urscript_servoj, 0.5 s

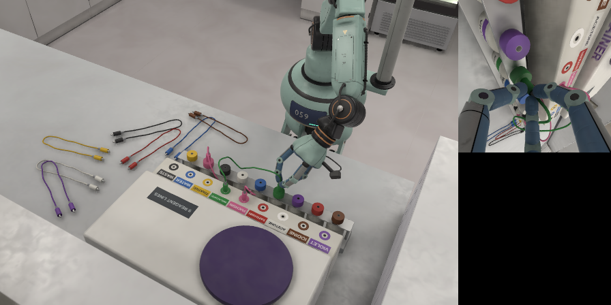R joints -25 30 96 -60 45 105, 597 121 138, 51 -39 -76, 60 -47 65, 9, tips 0 -20 146, 10 1 144, -8 0 144. Torso joints 298. Base. Camera 1360 392 1027, -62 -35 -70, -50 86 1
servoj([-0.4349, 0.5193, 1.6698, -1.0386, 0.7815, 1.8296])
rq_move(238)
set_thumb([0.000, -0.020, 0.146])
set_index([0.010, 0.001, 0.144])
set_middle([-0.008, 0.000, 0.144])
set_torso([0.298])
set_base([0.000, 0.000, 0.0000])

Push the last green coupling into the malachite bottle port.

servoj([-0.4500, 0.4663, 1.6994, -1.0112, 0.7779, 1.8159])
rq_move(200)
set_thumb([0.000, -0.020, 0.147])
set_index([0.022, 0.014, 0.147])
set_middle([-0.022, 0.014, 0.147])
set_base([0.000, 0.000, -0.0003])
